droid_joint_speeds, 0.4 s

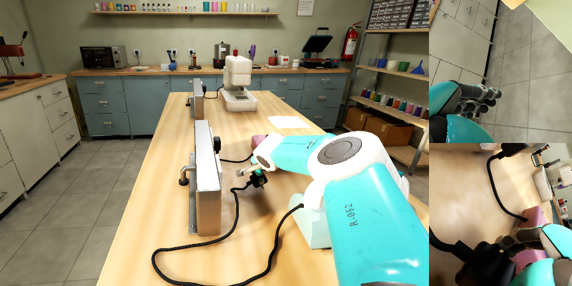R joints -55 108 25 54 86 -28 34, 346 -546 40, 0 -21 -98, 74 -66 14, 31, tips 10 8 82, 17 49 83, 4 49 83, -6 26 38, -14 26 35. L joints 10 0 -51 131 -26 -108 38, 253 -13 -19, 0 0 -100, -100 0 0, 63, tips 10 8 81, 14 -69 82, 3 -70 83, -8 -70 80, -19 -69 68. Torso joints 323. Head -50 25. Camera 104 -74 386, 58 -69 -43, -77 -64 0

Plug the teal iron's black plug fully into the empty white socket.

[0.22, -0.41, 0.20, 0.10, 0.43, 0.04, -1.34, 0.74, 0.000, 0.000, 0.000, 0.000, 0.000, 0.000, 0.000, 0.000, 0.000, 0.000, 0.000, 0.000, 0.000, 0.000, 0.000, 0.00, 0.00, 0.00, 0.00, 0.00, 0.00, 0.00, 0.00, 0.000, 0.000, 0.000, 0.000, 0.000, 0.000, 0.000, 0.000, 0.000, 0.000, 0.000, 0.000, 0.000, 0.000, 0.000, 0.000, 0.00, 0.00]
